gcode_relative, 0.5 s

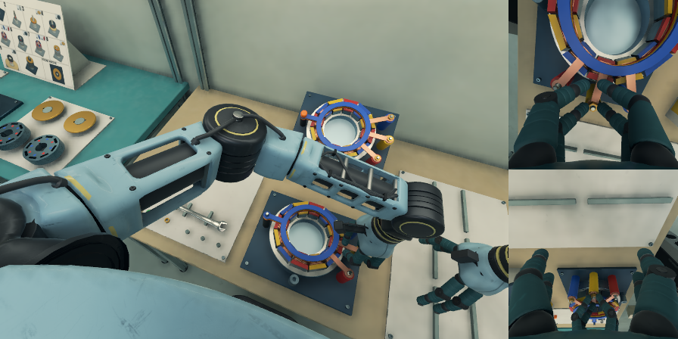R 351 -291 987, 0 26 -97, -100 1 0, 112, tips 19 -66 132, 19 66 131, -19 66 131, -19 -66 131. L 348 -134 969, -3 8 -100, 96 26 0, 8, tips 19 13 131, 19 -12 131, -19 -13 131, -19 13 131. Base. Camera 119 24 1531, 51 21 -83, 38 -93 0

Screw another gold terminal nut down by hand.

T2 G91 G1 X6.9 Y-1.0 Z0.0 A0.1 B0.2 C-21.0 S8.3
T2 M100 (middle) 0.0 1.1 0.3
T2 M100 (ring) 0.0 -2.2 -0.9
